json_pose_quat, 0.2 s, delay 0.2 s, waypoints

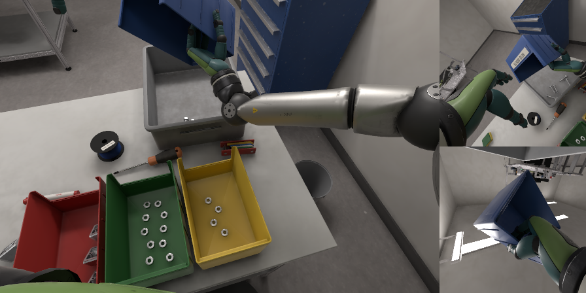R 640 159 331, 62 4 78, 30 91 -29, 0, tips 14 38 124, 21 50 125, 5 51 123, -13 50 122, -27 47 108. L 455 320 444, 0 0 -100, -99 -15 0, 96, tips 15 12 123, 21 -106 124, 4 -106 125, -13 -107 122, -28 -104 102. Camera 120 17 590, 55 13 -82, 23 -97 0
{"right": {"position": [0.640, 0.159, 0.331], "rotation": [0.923, -0.091, 0.319, -0.194], "gripper": 0.000, "thumb": [0.014, 0.038, 0.124], "index": [0.021, 0.050, 0.125], "middle": [0.005, 0.051, 0.123], "ring": [-0.013, 0.050, 0.122], "little": [-0.027, 0.047, 0.108]}, "left": {"position": [0.455, 0.320, 0.444], "rotation": [0.000, 0.760, -0.650, 0.000], "gripper": 0.096, "thumb": [0.015, 0.012, 0.123], "index": [0.021, -0.106, 0.124], "middle": [0.004, -0.106, 0.125], "ring": [-0.013, -0.107, 0.122], "little": [-0.028, -0.104, 0.102]}}

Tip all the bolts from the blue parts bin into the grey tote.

{"right": {"position": [0.647, 0.151, 0.329], "rotation": [0.909, -0.065, 0.366, -0.187], "thumb": [0.015, 0.066, 0.110], "index": [0.020, 0.041, 0.120], "middle": [0.005, 0.042, 0.120], "ring": [-0.011, 0.041, 0.117], "little": [-0.027, 0.046, 0.107]}}
